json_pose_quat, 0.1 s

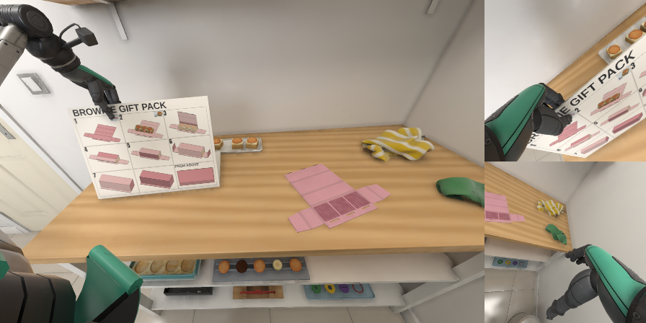R 302 -429 318, 0 0 -100, 100 0 0, 96, tips 15 -12 123, 21 106 124, 4 106 125, -13 107 122, -28 104 102. L 375 626 256, -19 -10 -98, -87 -44 21, 0, tips 16 -43 123, 22 -55 125, 4 -55 124, -12 -56 120, -27 -55 109. Base. Head 28 30. Camera 143 43 414, 69 41 -60, 46 -88 -7
{"right": {"position": [0.302, -0.429, 0.318], "rotation": [0.000, -0.707, -0.707, 0.001], "gripper": 0.096, "thumb": [0.015, -0.012, 0.123], "index": [0.021, 0.106, 0.124], "middle": [0.004, 0.106, 0.125], "ring": [-0.013, 0.107, 0.122], "little": [-0.028, 0.104, 0.102]}, "left": {"position": [0.375, 0.626, 0.256], "rotation": [0.091, 0.847, -0.521, -0.056], "gripper": 0.000, "thumb": [0.016, -0.043, 0.123], "index": [0.022, -0.055, 0.125], "middle": [0.004, -0.055, 0.124], "ring": [-0.012, -0.056, 0.120], "little": [-0.027, -0.055, 0.109]}, "base": [0.000, 0.000, 0.000], "head": [0.488, 0.525]}

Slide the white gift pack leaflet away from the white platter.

{"left": {"position": [0.357, 0.659, 0.256], "rotation": [0.089, 0.850, -0.516, -0.059], "thumb": [0.019, -0.075, 0.104], "index": [0.020, -0.034, 0.114], "middle": [0.004, -0.048, 0.121], "ring": [-0.011, -0.054, 0.120], "little": [-0.026, -0.053, 0.109]}, "base": [0.000, 0.000, -0.001], "head": [0.486, 0.524]}
